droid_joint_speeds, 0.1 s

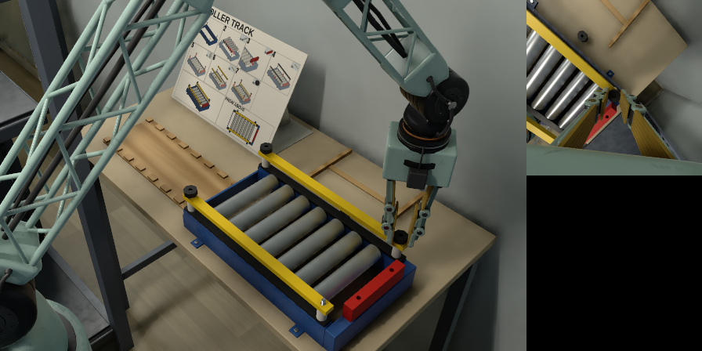R joints 22 34 104 0 42 -57, 723 -285 136, 0 0 -100, 57 -82 0, 28. Torso joints 55. Camera -42 -694 990, 52 55 -65, 73 -68 0

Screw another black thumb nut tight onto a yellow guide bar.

[0.00, 0.01, -0.01, 0.00, 0.00, 0.96, 0.89, 0.000]
